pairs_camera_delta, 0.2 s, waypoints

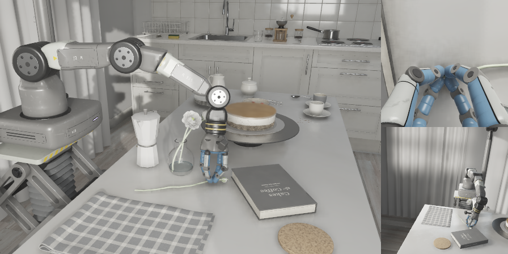R 62 145 974, -6 100 8, -82 -9 56, 4, tips 0 -9 123, 9 0 123, 0 9 123, -10 0 122. Camera 501, 0 -93 -36

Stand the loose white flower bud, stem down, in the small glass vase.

position x=+8 y=-26 z=-7 rotation rx=-2.5 ry=+0.3 rz=-0.9 grip=-4 thumb thumb_x=+0 thumb_y=+6 thumb_z=-3 index index_x=-5 index_y=+0 index_z=-3 middle middle_x=+0 middle_y=-5 middle_z=-2 ring ring_x=+6 ring_y=+0 ring_z=-3
